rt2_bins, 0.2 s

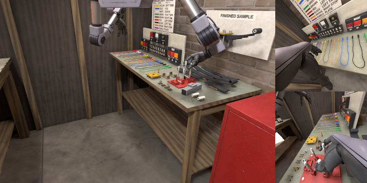R 281 -306 983, -54 46 -70, 70 71 -7, 28, tips 14 16 124, 23 72 125, 5 45 63, -12 42 56, -28 39 51. L 439 298 1143, 0 0 -100, -100 0 0, 96, tips 15 12 123, 26 -105 124, 5 -106 125, -16 -106 122, -40 -102 103. Base. Camera -974 -543 1353, 82 40 -41, 44 -90 -1

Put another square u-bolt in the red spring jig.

0 127 128 125 128 128 128 222 128 128 128 128 128 128 128 128 128 128 128 128 128 128 128 128 128 128 128 128 128 0 128 128 128 128 128 128 128 128 128 128 128 128 128 128 128 128 128 128
